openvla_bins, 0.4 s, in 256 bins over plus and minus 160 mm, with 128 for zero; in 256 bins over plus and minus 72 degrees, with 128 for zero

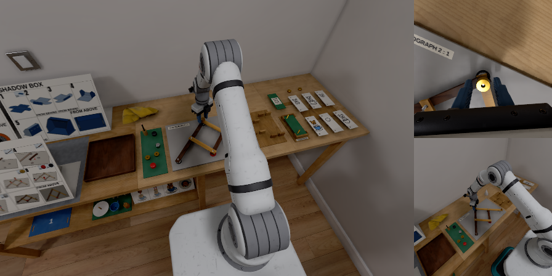R -24 -107 1016, 0 60 80, 71 -56 42, 38. Base. Head -14 53. Camera 803, 0 -60 -80

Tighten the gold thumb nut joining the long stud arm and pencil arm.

128 128 128 128 128 128 75 128 128 128 128 128
